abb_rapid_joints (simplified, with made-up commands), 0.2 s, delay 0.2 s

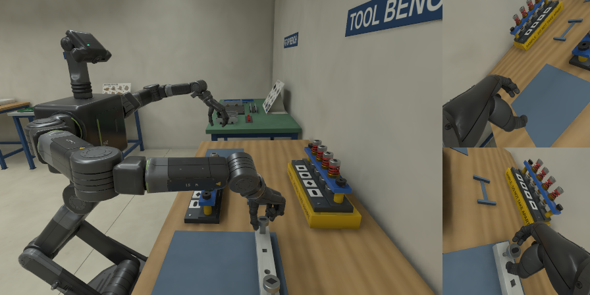R joints 90 40 -92 54 114 -55 -41, 646 -273 921, 0 0 -100, 68 73 0, 45, tips 15 17 124, 24 77 125, 7 77 125, -10 40 66, -21 39 60. L joints 130 84 -120 105 93 -59 4, 456 417 1022, 0 0 -100, -96 29 0, 50, tips 15 -14 124, 24 -80 125, 6 -80 125, -10 -40 66, -21 -39 60. Torso joints 280. Base. Camera 591 -853 1359, -9 93 -35, 100 8 -4
T_ROB_R: MoveAbsJ [89.7,39.9,-92.4,54.5,114.2,-54.7,-41.1], v10, fine, tool0;
T_ROB_R: g_MoveTo 45.4;
T_ROB_R: Set_thumb [14.7,16.7,124.3];
T_ROB_R: Set_index [23.6,77.3,125.3];
T_ROB_R: Set_middle [6.7,77.0,125.0];
T_ROB_R: Set_ring [-9.8,40.2,66.1];
T_ROB_R: Set_little [-21.3,38.7,59.6];
T_ROB_L: MoveAbsJ [130.3,84.4,-119.6,105.4,92.8,-59.2,4.1], v10, fine, tool0;
T_ROB_L: g_MoveTo 50.4;
T_ROB_L: Set_thumb [15.4,-14.3,124.2];
T_ROB_L: Set_index [23.7,-79.7,124.8];
T_ROB_L: Set_middle [6.3,-79.7,124.8];
T_ROB_L: Set_ring [-9.8,-40.3,66.2];
T_ROB_L: Set_little [-21.4,-38.8,59.8];
Set_torso [280.2];
Set_base [0.0,0.0,0.0];

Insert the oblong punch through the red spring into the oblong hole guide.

T_ROB_R: g_MoveTo 13.7;
T_ROB_R: Set_thumb [14.7,28.7,124.3];
T_ROB_R: Set_index [23.2,67.0,125.1];
T_ROB_R: Set_middle [6.3,66.9,124.7];
T_ROB_R: Set_ring [-9.9,40.5,65.6];
T_ROB_R: Set_little [-21.0,38.8,59.7];
T_ROB_L: g_MoveTo 50.2;
T_ROB_L: Set_thumb [15.4,-14.0,124.2];
T_ROB_L: Set_middle [6.3,-79.8,124.7];
T_ROB_L: Set_little [-21.6,-38.8,59.6];
